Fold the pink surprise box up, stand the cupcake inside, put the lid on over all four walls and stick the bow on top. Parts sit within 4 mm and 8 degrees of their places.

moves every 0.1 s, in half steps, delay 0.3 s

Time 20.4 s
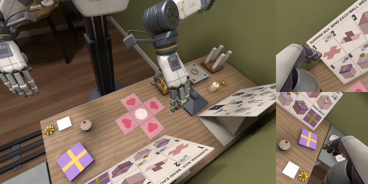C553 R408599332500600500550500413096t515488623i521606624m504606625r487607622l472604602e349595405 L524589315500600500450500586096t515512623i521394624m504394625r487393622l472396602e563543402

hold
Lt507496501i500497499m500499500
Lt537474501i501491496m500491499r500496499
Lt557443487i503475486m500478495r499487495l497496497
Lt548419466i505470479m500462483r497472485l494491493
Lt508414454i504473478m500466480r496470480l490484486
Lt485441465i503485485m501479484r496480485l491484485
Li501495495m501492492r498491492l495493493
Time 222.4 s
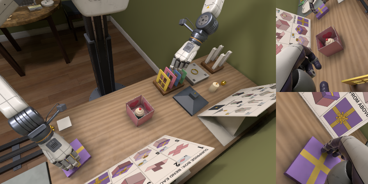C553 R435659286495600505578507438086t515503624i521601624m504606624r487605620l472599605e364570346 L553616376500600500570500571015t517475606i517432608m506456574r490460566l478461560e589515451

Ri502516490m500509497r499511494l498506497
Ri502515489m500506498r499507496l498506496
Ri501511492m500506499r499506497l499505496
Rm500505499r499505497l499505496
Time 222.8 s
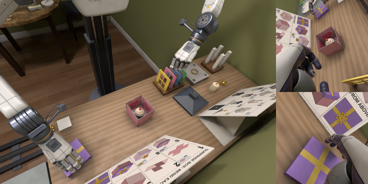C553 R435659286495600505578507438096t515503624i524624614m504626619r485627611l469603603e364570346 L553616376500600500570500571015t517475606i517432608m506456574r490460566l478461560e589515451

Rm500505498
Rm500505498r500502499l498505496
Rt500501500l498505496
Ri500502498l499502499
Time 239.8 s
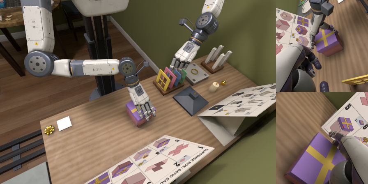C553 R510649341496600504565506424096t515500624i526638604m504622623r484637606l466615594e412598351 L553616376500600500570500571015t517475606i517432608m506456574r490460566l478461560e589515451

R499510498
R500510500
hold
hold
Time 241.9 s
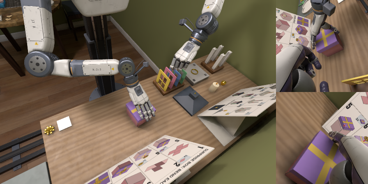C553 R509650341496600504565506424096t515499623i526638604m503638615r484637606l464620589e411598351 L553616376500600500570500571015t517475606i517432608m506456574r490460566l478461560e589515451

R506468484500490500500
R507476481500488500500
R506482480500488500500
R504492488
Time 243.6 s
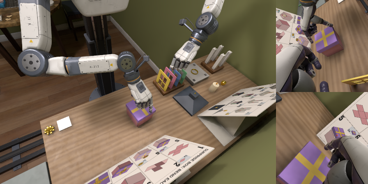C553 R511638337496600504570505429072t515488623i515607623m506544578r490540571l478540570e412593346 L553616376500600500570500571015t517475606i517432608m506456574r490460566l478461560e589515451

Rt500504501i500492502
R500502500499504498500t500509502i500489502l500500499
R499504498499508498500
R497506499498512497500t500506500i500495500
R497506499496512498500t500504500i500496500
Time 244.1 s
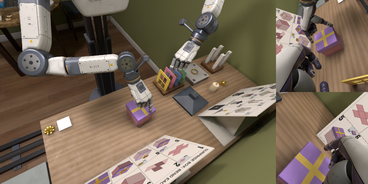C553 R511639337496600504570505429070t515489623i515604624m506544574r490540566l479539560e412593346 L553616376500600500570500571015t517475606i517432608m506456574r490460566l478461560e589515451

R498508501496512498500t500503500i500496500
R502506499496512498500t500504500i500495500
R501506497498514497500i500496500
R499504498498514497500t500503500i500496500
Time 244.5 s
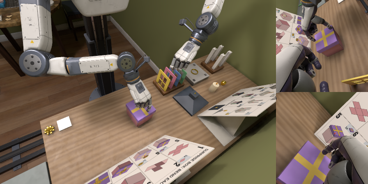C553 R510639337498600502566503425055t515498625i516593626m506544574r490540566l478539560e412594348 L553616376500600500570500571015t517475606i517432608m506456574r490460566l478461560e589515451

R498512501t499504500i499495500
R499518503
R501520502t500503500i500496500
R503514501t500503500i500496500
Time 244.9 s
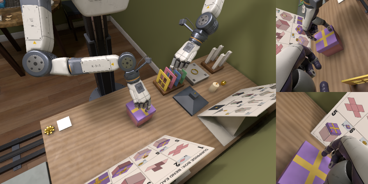C553 R510641337500600501559501419048t515502625i516588626m506544574r490540566l478539560e412596349 L553616376500600500570500571015t517475606i517432608m506456574r490460566l478461560e589515451

R500510500t500503500i500495500
R498510501t500503500i500495500
R497514502t500503500i500495500
R497518499
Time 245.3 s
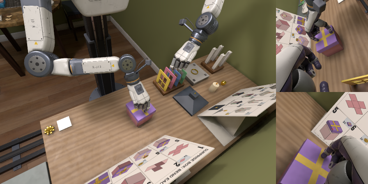C553 R511644337500600500558500418042t515506625i515582625m506544574r490540566l478539560e412597351 L553616376500600500570500571015t517475606i517432608m506456574r490460566l478461560e589515451

R497518499t501504500
Ri501495500
Ri501495500
hold
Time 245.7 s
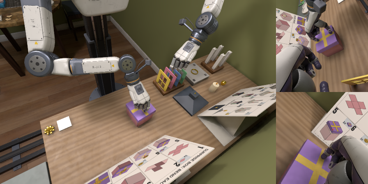C553 R511644337501600500558499418040t514507625i514581625m506544574r490540566l478539560e412598351 L553615376500600500570500571015t517475606i517432608m506456574r490460566l478461560e589515451

Rt501500500
R496506501t501501500i501507500
R496484501i501508500
R493466497t500501500i501508500e499486484
R488456493i500503500
R472464490i500499500
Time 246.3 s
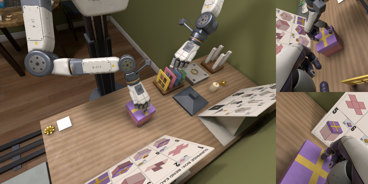C553 R511644337501600500558499418040t515507624i515581625m506544574r490540566l478539560e412598351 L553615376500600500570500571015t517475606i517432608m506456574r490460566l478461560e589515451

R452472489500502500500
R434476486500504500500
R421482485
R414484482501504502500
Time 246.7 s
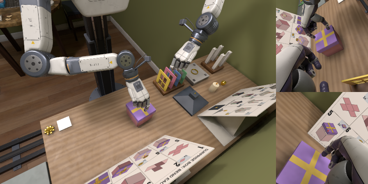C553 R508637336500600500558500418043t515508624i515588626m506544574r490540566l478539560e410595348 L553616376500600500570500571015t517475606i517432608m506456574r490460566l478461560e589515451

R410490483501506502500e414474497
R410492480500506500500
R412498479500506500500
R413502476500506500500
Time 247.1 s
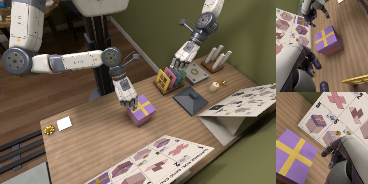C553 R494633333500600500556500417042t515508624i515587626m506544574r490540566l478539560e396593347 L553616376500600500570500571015t517475606i517432608m506456574r490460566l478461560e589515451

R411504477500506500500
R408506477500506500500e413452514
R408506479501506502500
R409506481501506502500
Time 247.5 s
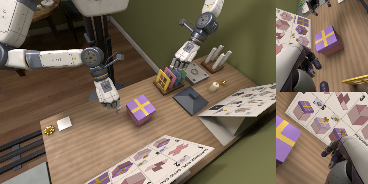C553 R476632329500600500552500415042t515508624i515587626m506544574r490540566l478539560e379587348 L553616376500600500570500571015t517475606i517432608m506456574r490460566l478461560e589515451

R411508484500506500500
R410510480500506500500
R411512477500506500500
R411516477500506500500
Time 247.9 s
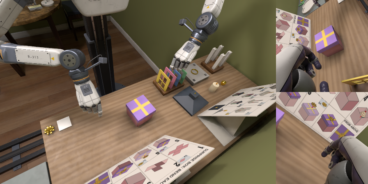C553 R458633325500600500549500413042t515508624i515587626m506544574r490540566l478539560e363577351 L553616376500600500570500571015t517475606i517432608m506456574r490460566l478461560e589515451

R409520481500506500500
R411522484500506500500
R412526486500506500500
R414528485
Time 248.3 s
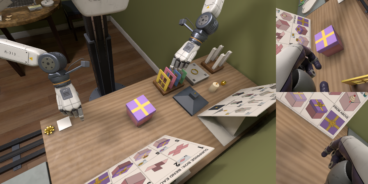C553 R441636321500600500545500411042t515508624i515587626m506544574r490540566l478539560e350565356 L553616376500600500570500571015t517475606i517432608m506456574r490460566l478461560e589515451

R414532482500504500500
R416536478500506500500
R420542481
R427550483
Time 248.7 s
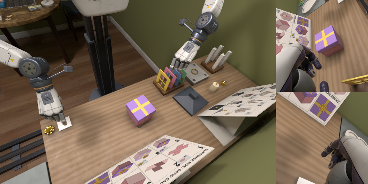C553 R423641318500600500542500409042t515508624i515587626m506544574r490540566l478539560e342553360 L553616376500600500570500571015t517475606i517432608m506456574r490460566l478461560e589515451

R439560487
R453566490
R471566495
R486558500
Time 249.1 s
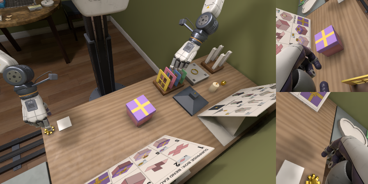C553 R408649314500600500540500408042t515508624i515587626m506544574r490540566l478539560e339547362 L553616376500600500570500571015t517475606i517432608m506456574r490460566l478461560e589515451

R494544502
R498526501
R500512500
hold
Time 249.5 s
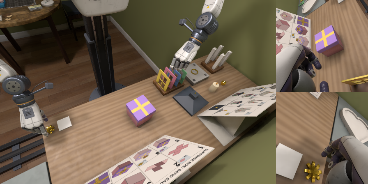C553 R401661313500600500540500408042t515508624i515587626m506544574r490540566l478539560e340554363 L553616376500600500570500571015t517475606i517432608m506456574r490460566l478461560e589515451

R500500500
hold
hold
R502504499e504500492
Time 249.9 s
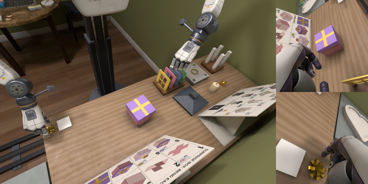C553 R400665313500600500539500408042t515508624i515587626m506544574r490540566l478539560e341557364 L553616376500600500570500571015t517475606i517432608m506456574r490460566l478461560e589515451

R504508495
R506510494
R503510498
hold
R500504500
hold
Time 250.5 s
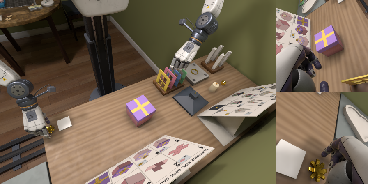C553 R401666312500600500539500408042t515508624i515587626m506544574r490540566l478539560e341558363 L553616376500600500570500571015t517475606i517432608m506456574r490460566l478461560e589515451

hold
hold
Rt500504500i500495500
hold
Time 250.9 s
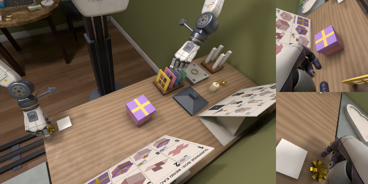C553 R401667312500600500539500408042t515508624i515587626m506544574r490540566l478539560e342559363 L553616376500600500570500571015t517475606i517432608m506456574r490460566l478461560e589515451

Rt500504500i500495500
Rt500504500i500495500
Ri500495500
Rt500503500i500495500
Rt500504500i500495500
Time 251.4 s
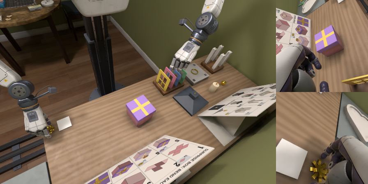C553 R401667312500600500539500408035t515512624i515581626m506544574r490540566l478539560e342559363 L553616376500600500570500571015t517475606i517432608m506456574r490460566l478461560e589515451

Rt500504500i500495500
Rt500504500i499495500
Rt500504500i499495500
Rt500502499i500497499
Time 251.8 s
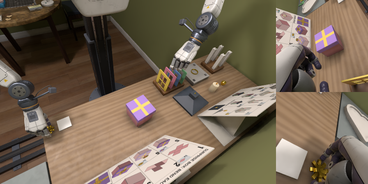C553 R401667312500600500539500408027t515516624i515574626m506544574r490540566l478539560e342559363 L553616376500600500570500571015t517475606i517432608m506456574r490460566l478461560e589515451

Rt500508499i501492498m500500498r500500498l500501499
Rt501513498i502487497m500500497r500500497l501500497
Rt501515498i502486497m500500497r500500497l501501497
Rt501515497i502485497m500500497r500500497
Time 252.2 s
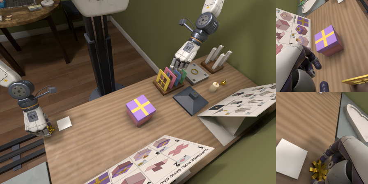C553 R401667312500600500539500408025t515518624i515572625m506544574r490540566l478539559e342559363 L553616376500600500570500571015t517475606i517432608m506456574r490460566l478461560e589515451

R500498500m500500497r500500497l501501498
R500490500m500500497r500500497l500500498
R500482500m500500497r500500497l500500498
R502474499
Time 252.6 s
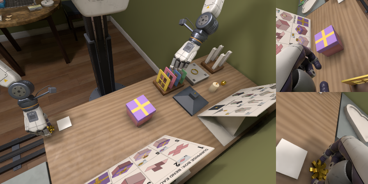C553 R401667312500600500539500408023t515519624i515571625m506544570r490540562l479540556e342559363 L553616376500600500570500571015t517475606i517432608m506456574r490460566l478461560e589515451

R504468499m500500497r500501497l500501498
R510456501
R519446504m500500497l500501498
R534438509500494500500
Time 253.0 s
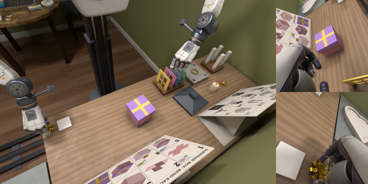C553 R401663312500600500539500408023t515519624i515571625m506544567r490540559l479540554e341556363 L553616376500600500570500571015t517475606i517432608m506456574r490460566l478461560e589515451

R548436511500490500500m500501498r500501499l500501499
R561442513500486500500
R566452514500486500500
R575460516500484500500
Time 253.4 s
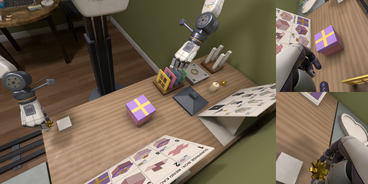C553 R406652313500600500541500409023t515519624i515571625m506544563r490541557l478541552e340550362 L553616376500600500570500571015t517475606i517432608m506456574r490460566l478461560e589515451

R579464518502484499500
R583468520502484499500
R581470521500484500500
R583476520500486500500
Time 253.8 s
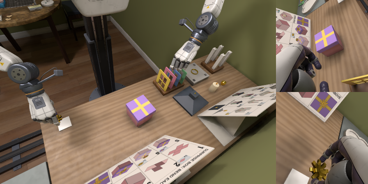C553 R419643316500600499550500413024t515519624i515571625m506545562r490542556l478542551e340549361 L553616376500600500570500571015t517475606i517432608m506456574r490460566l478461560e589515451

R580480517500486500500
R580484517500486500500
R580484519500484500500
R584486522500484500500
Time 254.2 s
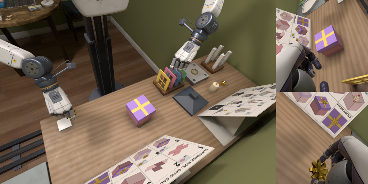C553 R436637320500600500559500419024t515519624i515571625m506545562r490542556l478542551e345557358 L553616376500600500570500571015t517475606i517432608m506456574r490460566l478461560e589515451

R584488522500486500500e553544472
R585488521500486500500
R589490518500486500500
R589492518500484500500
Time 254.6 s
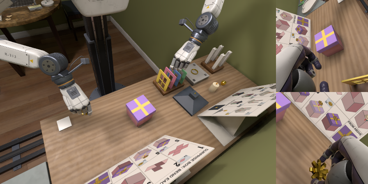C553 R451634324500600500567500426024t515519624i515571625m506545562r490542556l478542551e353567354 L553616376500600500570500571015t517475606i517432608m506456574r490460566l478461560e588515451

R586492518500484500500
R587492519499484498500
R585494521499486498500
R587496519500486500500
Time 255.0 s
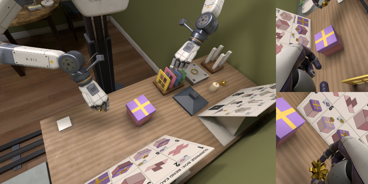C553 R469633327500600500574500433024t515519624i515571625m506545562r490542556l478542551e366576348 L553616376500600500570500571015t517475606i517432608m506456574r490460566l478461560e589515451

R584496514500486500500
R583502513500488500500e577516483
R582506516500488500500
R581514518
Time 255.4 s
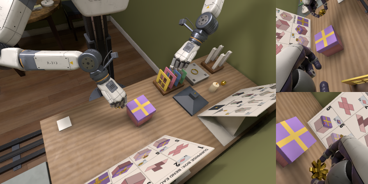C553 R486632331500600500580500441024t515519624i515571625m506545562r490542556l478542551e380583345 L553616376500600500570500571015t517475606i517432608m506456574r490460566l478461560e589515451

R580520519
R568528515
R554532513499500498500
R530532506
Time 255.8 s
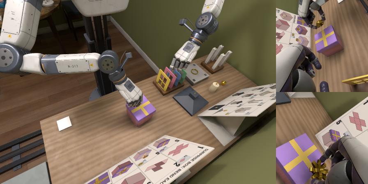C553 R502633334499600500584501446024t515519624i515571625m506545562r490542556l478542551e396587342 L553616376500600500570500571015t517475606i517432608m506456574r490460566l478461560e589515451

R515528505
R503518501
R501508502
hold
